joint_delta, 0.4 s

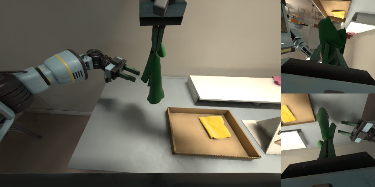R joints 142 15 -92 78 108 -97 -120, 517 -53 448, 21 0 -98, -5 100 -1, 2. L joints 106 28 -92 67 -13 72 -91, 536 25 310, -35 -91 -21, 93 -36 0, 42. Torso joints 461. Base. Head 0 46. Camera 160 0 579, 70 0 -72, 0 -100 0

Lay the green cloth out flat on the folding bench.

R502500501500500499500502 L508483485502512492494500 B500500500
